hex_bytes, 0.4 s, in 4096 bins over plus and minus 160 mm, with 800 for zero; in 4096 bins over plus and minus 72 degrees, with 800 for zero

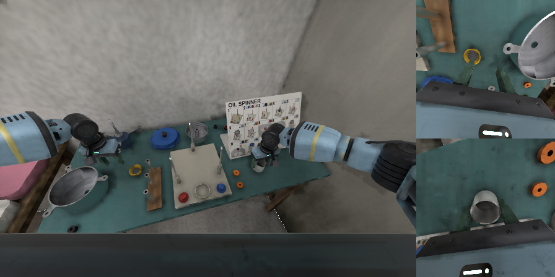R 254 593 371, 0 100 0, -97 0 -25, 56. L -400 506 323, 0 100 0, -99 0 -10, 50. Base. Camera 634, 0 74 68, 100 0 0

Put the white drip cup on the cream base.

9CBA445DB80080080095971C625A608008048964D3800800800
